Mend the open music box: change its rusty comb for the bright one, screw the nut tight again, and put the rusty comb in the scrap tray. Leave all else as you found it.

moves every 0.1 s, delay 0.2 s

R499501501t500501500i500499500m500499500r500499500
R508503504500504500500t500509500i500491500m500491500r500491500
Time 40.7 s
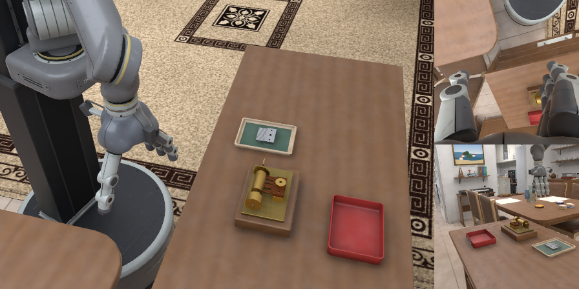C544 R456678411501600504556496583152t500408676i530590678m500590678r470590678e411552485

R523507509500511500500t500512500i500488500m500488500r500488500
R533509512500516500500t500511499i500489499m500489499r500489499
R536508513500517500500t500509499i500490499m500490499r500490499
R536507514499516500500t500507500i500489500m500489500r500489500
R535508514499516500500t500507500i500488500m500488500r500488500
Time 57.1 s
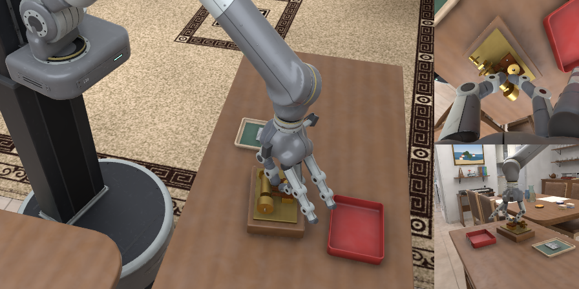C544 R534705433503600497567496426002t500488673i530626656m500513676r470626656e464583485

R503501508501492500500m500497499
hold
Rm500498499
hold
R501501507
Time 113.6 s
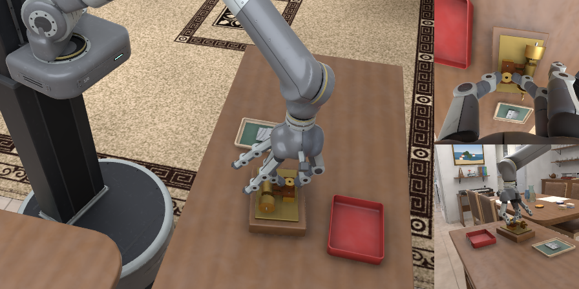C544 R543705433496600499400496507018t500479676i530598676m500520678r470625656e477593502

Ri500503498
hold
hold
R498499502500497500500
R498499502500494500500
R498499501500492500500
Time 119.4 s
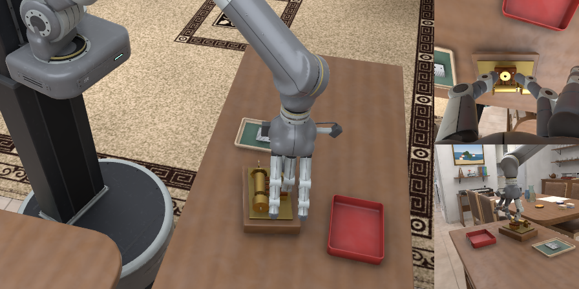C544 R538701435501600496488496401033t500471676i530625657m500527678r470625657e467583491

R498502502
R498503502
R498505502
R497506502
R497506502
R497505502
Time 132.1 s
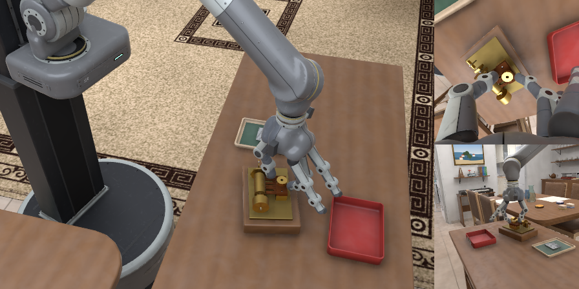C544 R535704435504600498571496429033t500471676i530625657m500527678r470621660e462582483

R499500501499534500500
R499500501499533500500
R499501502500528500500
R498501501500523500500
R499501500500518500500
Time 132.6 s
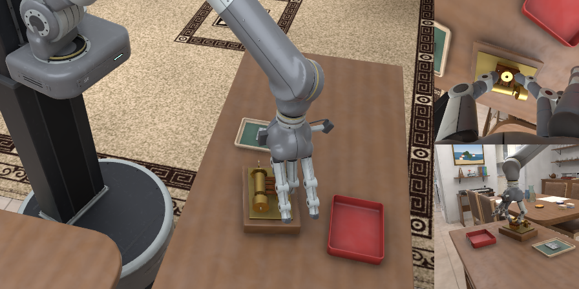C544 R536704436501600496509496400033t500471676i530625657m500527678r470621660e466583489

R499500501500513500500
hold
R499500501499501500500
hold
hold
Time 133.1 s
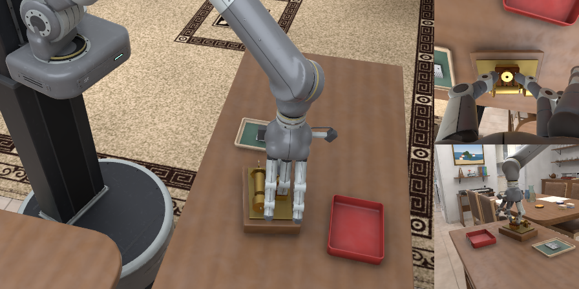C544 R537704436501600496488496401033t500471676i530625657m500527678r470621660e467583491

R499501500t500505500m500495500r500504497
hold
R499500500t500505500m500494500
Rt500505500m500494500
Rt500500499m500494500
Rt500499500m500494500
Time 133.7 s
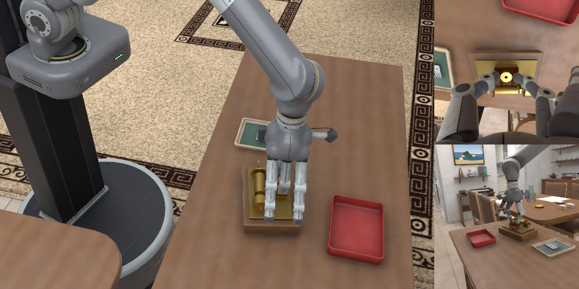C544 R537704435500600496488496401024t500475676i530625657m500522678r470624657e467584491

Rt500503499m500497499
Rt500508498i500496504m500491496r500496503
Rt500513496i500493506m500486493r500493506
Rt500513496i500493506m500483493r500493506
Ri500492506r500492506
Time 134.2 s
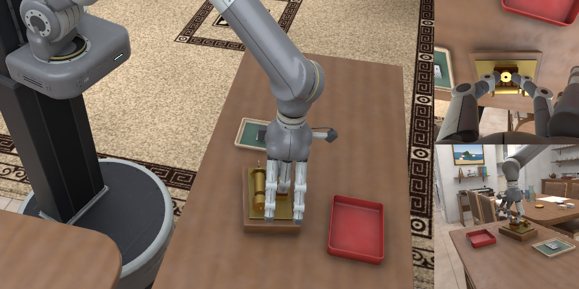C544 R537704435500600496488496401019t500476676i530624658m500519678r470623659e467584491

Ri500492506r500492506
Ri500492506r500492506
R500499500i500492505r500492505
Ri500492505r500492505
R500500501500500499500i500492505r500492505
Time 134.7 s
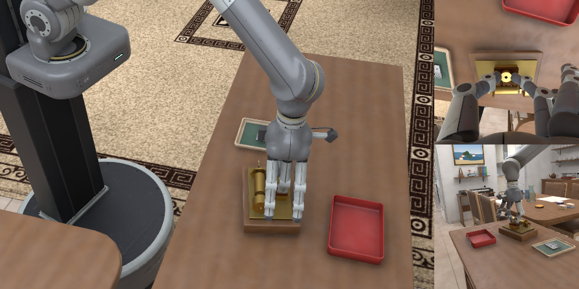C544 R537704435500600496488496401018t500477676i530610668m500518678r470610668e468584491

Ri500492505r500492505
Ri500492504r500493504
R500499501500499500500
R500499501500497500500
R500500500500493500500i500496501r500498500
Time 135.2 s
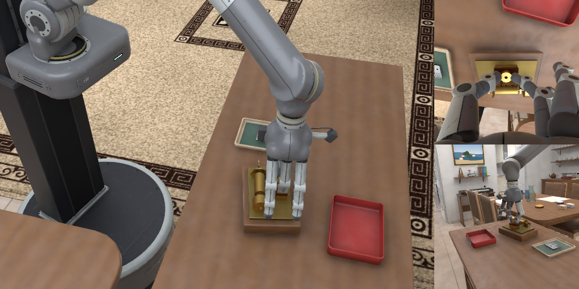C544 R537704435501600496489496401018t500477676i530598675m500518678r470599675e467584490

R500499500500490500500
R499499501500488500500r500498501
R499500501500485499500r500497501
R499500501500483499500
R499499501500483500500
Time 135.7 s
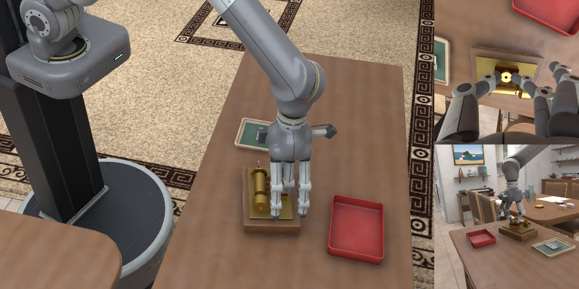C544 R537704435501600496506496400018t500477676i530594676m500518678r470597675e467583489

R499500501500483500500
R499500501500483500500
R499499501500484500500
R499500501500483500500
R499500501500483500500
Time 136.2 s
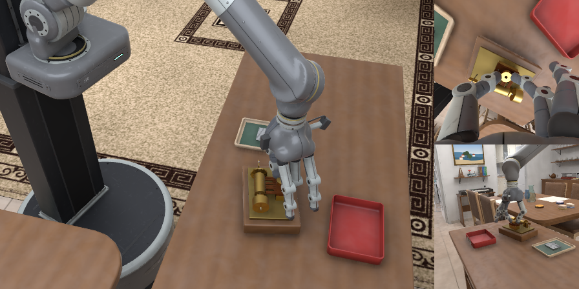C544 R536704435503600497538496408018t500477676i530594676m500518678r470594676e465583486

R499500502500483500500
R499500502500483500500
R499500502500484500500
R498499502500484499500
R498499502500483499500
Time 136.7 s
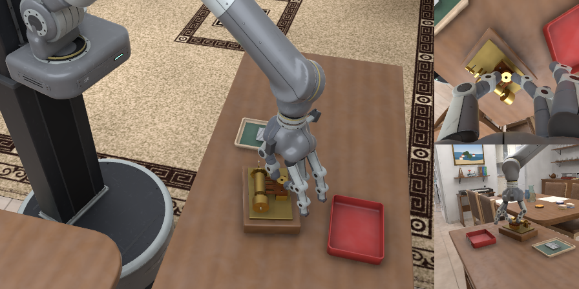C544 R535704435503600498568496427018t500478676i530594676m500519678r470594676e463582483

R498500501500483500500
R498500501500483501500
R498500501500484500500
R498500502500484500500
R498500501500484500500
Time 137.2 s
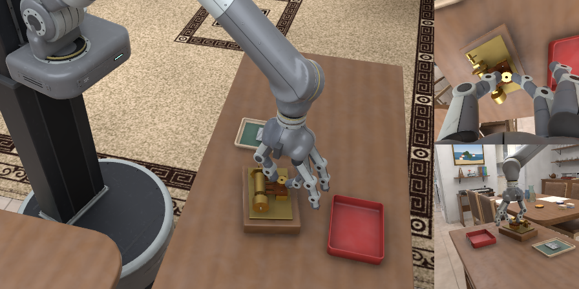C544 R535704434504600499587496450018t500478676i530594676m500519678r470594676e462582481

R498500501500487500500
R498500501500490500500
R498500502500493500500
R499500502500496500500
R499500502500498500500
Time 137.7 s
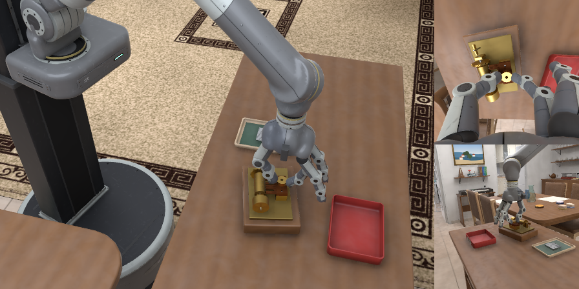C544 R535704434505600500596496473018t500478676i530594676m500519678r470594676e460582479

hold
hold
R498500502500498500500
R498500501500495500500
R499500501500492500500
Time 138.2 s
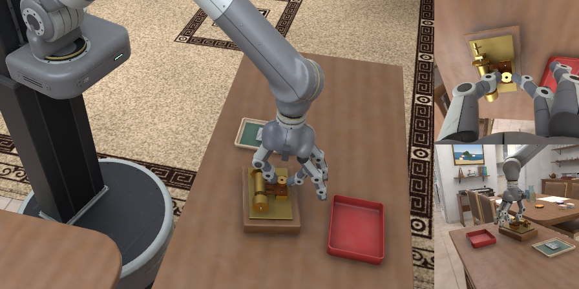C544 R535704434505600500597496476018t500478676i530594676m500519678r470594676e460582479

R499500501500490500500
R498499501500487500500
R498499501500484500500
R498500501500484500500
R498500502500484500500
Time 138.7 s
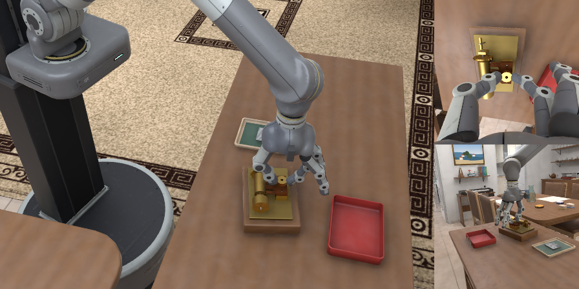C544 R535704434505600501600496496018t500478676i530594676m500519678r470594676e459582478

R498500502499484500500
R498500502500484500500
R498500501500484500500
R498501501500484500500
R498500501500483501500
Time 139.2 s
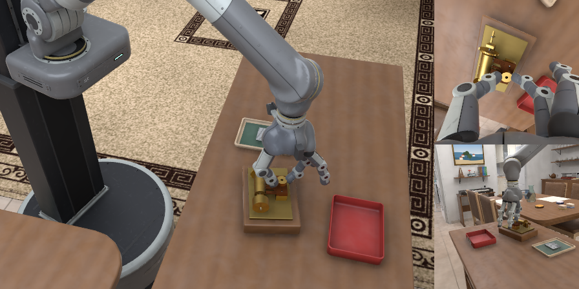C544 R535704433504600503596495527018t500478676i530594676m500519678r470594676e458582475

R498500501500483501500
R498500501500484500500
R497499501500484500500
R497499501500484500500
R497499501500484500500
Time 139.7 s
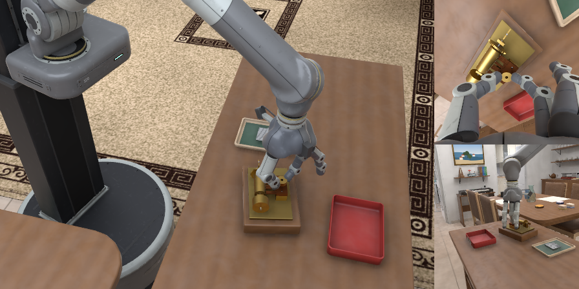C544 R535704433503600504583496556018t500478676i530594676m500519678r470594676e457582473

R497499501499484500500
R498499501499484500500
R498499501500484500500m500481492
R498499501500484500500
R498499501500484500500
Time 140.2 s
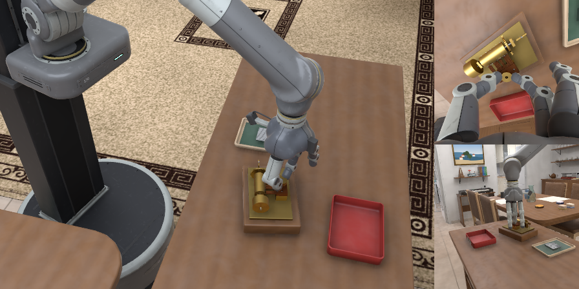C544 R536704432501600504561496579018t500478676i530594676m500519678r470594676e455583471

R498498501500484500500
R498498501500484500500
R498498501500484500500
R498498501500484500500
R498498501500484500500
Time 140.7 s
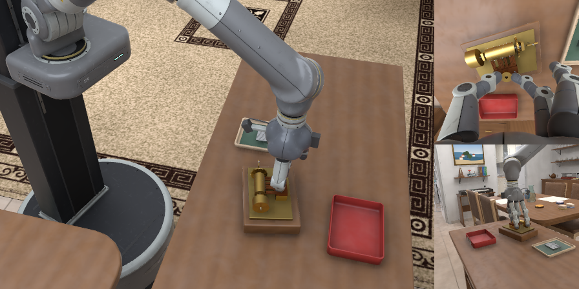C544 R536704432500600504533496594018t500478676i530594676m500519678r470594676e454583469

R498498501500486500500
R498499501500489500500
R498499501500492499500
R498498501499494499500
R498498501499497500500
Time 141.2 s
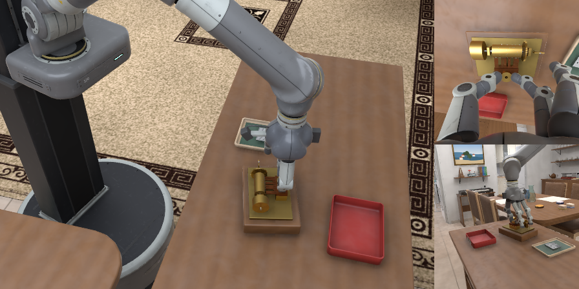C544 R537704432499600505508495600017t500478676i530594676m500519678r470594676e453584467

hold
R498499501500500500500
hold
hold
R498498501
R498497501
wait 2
